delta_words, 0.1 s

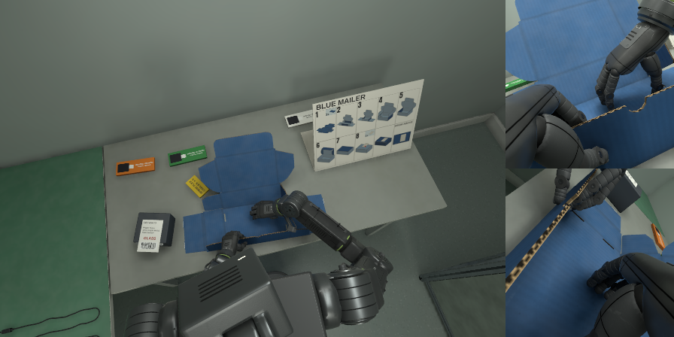R 10 1133 293, -1 100 7, -100 -1 2, 66, tips 12 0 104, 18 79 105, 4 79 105, -10 79 102, -24 80 90. L -66 1102 205, 44 87 23, 16 17 -97, 0, tips 13 -25 103, 17 -36 103, 4 -35 103, -10 -39 102, -23 -40 91. Base. Camera 1947, -3 92 40, 100 3 0

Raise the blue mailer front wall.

R right 1 down 7 near 2 tipaway 0 close 15t506510501i501495501m500500500r500501500l500500500 L left 1 down 4 near 1 tipnear 5 tipright 1t503471488i497516490m500504498r500499500l500499501 B500500500
